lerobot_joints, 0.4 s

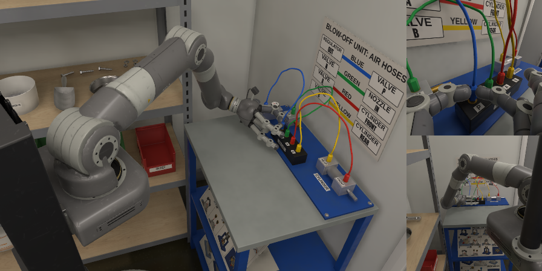R joints -17 76 7 71 116 -99 87, 769 -18 76, 43 -88 -19, -90 -44 0, 6, tips 0 -17 158, 30 95 176, 0 12 161, -30 95 176. Torso joints 855. Base. Camera -124 -590 870, 51 58 -64, 75 -66 1
{"j1.pos": -16.8, "j2.pos": 76.1, "j3.pos": 6.7, "j4.pos": 71.3, "j5.pos": 116.1, "j6.pos": -98.8, "j7.pos": 87.0, "grip.pos": 4, "thumb_x.pos": 0.0, "thumb_y.pos": -17.2, "thumb_z.pos": 158.3, "index_x.pos": 30.3, "index_y.pos": 94.8, "index_z.pos": 176.0, "middle_x.pos": 0.0, "middle_y.pos": 11.7, "middle_z.pos": 161.2, "ring_x.pos": -30.3, "ring_y.pos": 95.0, "ring_z.pos": 176.3, "t1.pos": 854.7, "forward.pos": 0.0, "left.pos": 0.0, "turn_left.pos": 0.0}

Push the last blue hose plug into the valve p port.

{"j1.pos": -16.0, "j2.pos": 76.1, "j3.pos": 8.1, "j4.pos": 71.7, "j5.pos": 115.4, "j6.pos": -96.2, "j7.pos": 85.3, "grip.pos": 0, "thumb_x.pos": 0.0, "thumb_y.pos": -0.3, "thumb_z.pos": 146.9, "index_x.pos": 30.3, "index_y.pos": 95.2, "index_z.pos": 175.8, "middle_x.pos": 0.0, "middle_y.pos": -16.3, "middle_z.pos": 140.1, "ring_x.pos": -30.3, "ring_y.pos": 95.2, "ring_z.pos": 176.0, "t1.pos": 854.2, "forward.pos": 0.0, "left.pos": 0.0, "turn_left.pos": 0.0}
